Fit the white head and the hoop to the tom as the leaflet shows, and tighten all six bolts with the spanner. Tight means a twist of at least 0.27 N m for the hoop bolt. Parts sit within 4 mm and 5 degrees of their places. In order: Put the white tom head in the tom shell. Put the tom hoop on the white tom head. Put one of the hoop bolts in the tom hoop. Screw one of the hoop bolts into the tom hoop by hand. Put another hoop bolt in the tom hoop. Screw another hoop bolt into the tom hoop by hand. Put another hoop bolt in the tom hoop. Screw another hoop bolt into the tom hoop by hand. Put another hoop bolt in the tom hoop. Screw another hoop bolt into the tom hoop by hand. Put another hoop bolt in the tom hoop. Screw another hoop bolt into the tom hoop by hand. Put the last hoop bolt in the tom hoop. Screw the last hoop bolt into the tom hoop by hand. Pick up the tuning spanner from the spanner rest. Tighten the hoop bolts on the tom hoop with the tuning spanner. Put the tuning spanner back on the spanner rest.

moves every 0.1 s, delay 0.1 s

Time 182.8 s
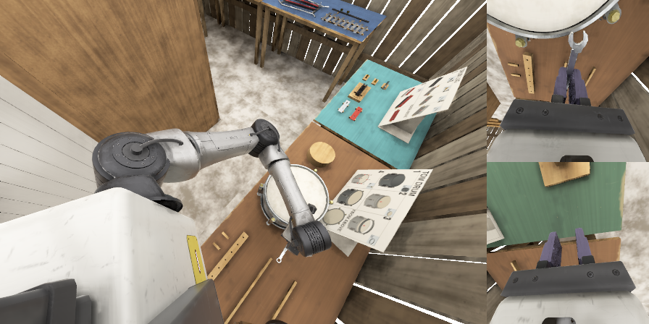C564 R436689182483593468427510567027e523658184 L540668253501600502576501435008e513620329 E570564

L461514512499514501500e480503518
L468515509500511500500e483505513
L477512506500508500500e488504509
L485508504500506500500
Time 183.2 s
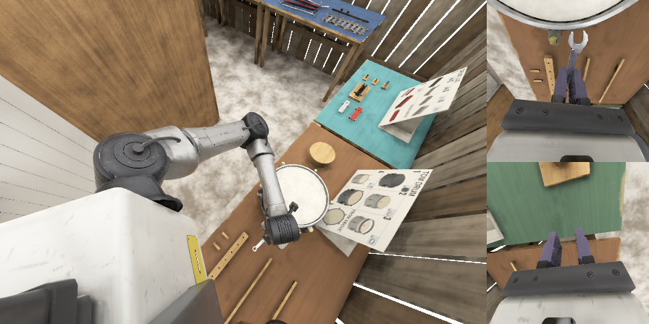C564 R436690182483593468427510567027e524658184 L524673258501600502562501422008e505621337 E570564

L493504503
hold
hold
hold
L497500500504501505500
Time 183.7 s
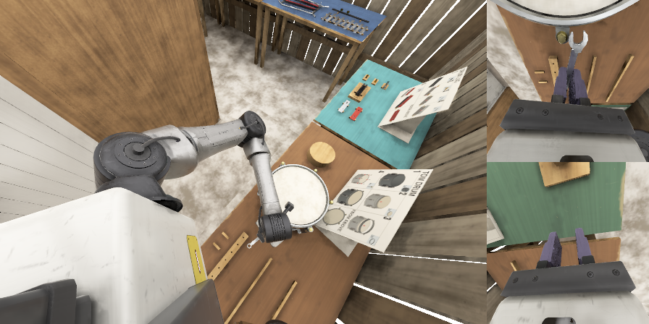C564 R436689182483593468427510567027e523658184 L522675259501600502559501420008e502622339 E570564

L494501501509502511500
L493500502513502514500
L492499503515502515500
L493499503513502513500e521493482
